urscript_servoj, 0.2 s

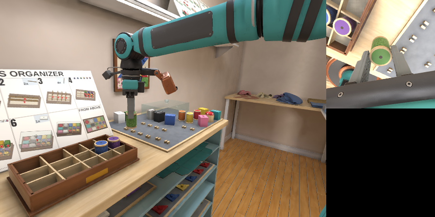R joints 18 1 97 0 82 140, 637 -184 977, 0 -1 -100, 39 -92 1, 38. Camera 365 355 1136, 27 -94 -22, -96 -28 4
servoj([0.3068, 0.0110, 1.6985, -0.0078, 1.4253, 2.4351])
rq_move(168)

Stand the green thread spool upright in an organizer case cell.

servoj([0.1997, 0.0142, 1.6963, 0.0024, 1.4266, 2.4711])
rq_move(179)
